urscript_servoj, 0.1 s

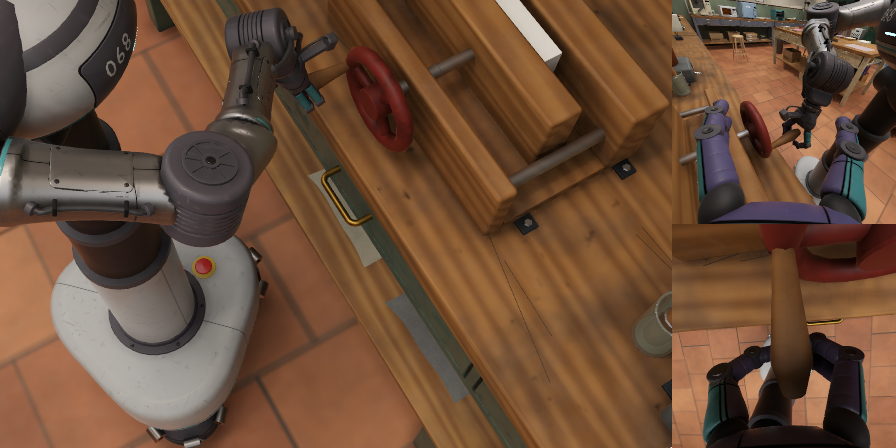R joints 76 -11 74 86 -121 -63 153, 267 151 65, 23 29 -93, 70 -71 -5, 6, tips 0 -8 84, 8 9 87, -8 8 85. L joints 133 33 -30 99 -125 95 110, 285 247 237, 15 -97 -20, -99 -15 0, 83, tips 0 50 96, 8 -49 97, -8 -49 97. Torso joints 422. Camera 433 -424 999, -8 40 -92, 97 25 2
servoj([1.3298, -0.1919, 1.2988, 1.5024, -2.1123, -1.0993, 2.6649]) # right
rq_move(238) # right
set_thumb([0.000, -0.008, 0.084]) # right
set_index([0.008, 0.009, 0.087]) # right
set_middle([-0.008, 0.008, 0.085]) # right
servoj([2.3196, 0.5738, -0.5191, 1.7285, -2.1831, 1.6632, 1.9207]) # left
rq_move(0) # left
set_thumb([0.000, 0.050, 0.096]) # left
set_index([0.008, -0.049, 0.097]) # left
set_middle([-0.008, -0.049, 0.097]) # left
set_torso([0.422])

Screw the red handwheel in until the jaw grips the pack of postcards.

servoj([1.4329, -0.1016, 1.3878, 1.5982, -2.0186, -1.1759, 2.6066]) # right
rq_move(241) # right
set_index([0.008, 0.007, 0.084]) # right
servoj([2.3241, 0.5710, -0.5206, 1.7311, -2.1826, 1.6634, 1.9228]) # left
set_torso([0.421])
